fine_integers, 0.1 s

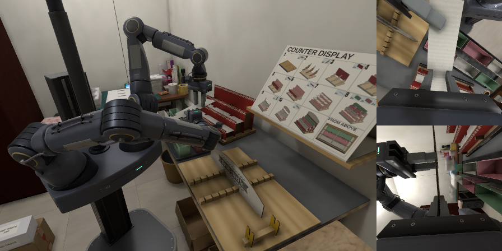R 222 320 222, -89 45 0, 0 0 -100, 3. L 207 432 230, 0 0 -100, -100 -2 0, 31. Base. Camera 759 -250 585, -60 64 -47, 74 67 -4
22214,32012,22212,-13952,-8570,8572,326,20733,43194,22991,22470,-21925,-26,3062,0,0,0

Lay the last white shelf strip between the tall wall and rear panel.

22189,32060,22216,-13938,-8570,8553,2226,20740,43131,22974,22466,-21956,-26,0,1,8,-2
